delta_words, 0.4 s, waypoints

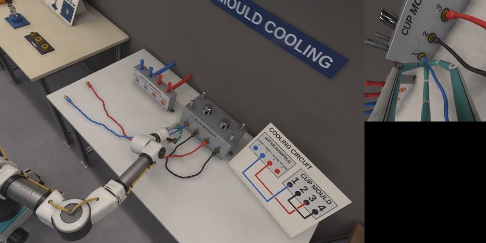R 162 972 647, 61 45 65, -31 89 -33, 4, tips 0 -1 199, 7 8 200, -9 9 200. Base. Camera 1030, 14 81 57, 98 -18 0

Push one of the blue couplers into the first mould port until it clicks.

R right 4 down 2 away 5 tipaway 0 close 4t500508497i488489495m512489495 B500500500
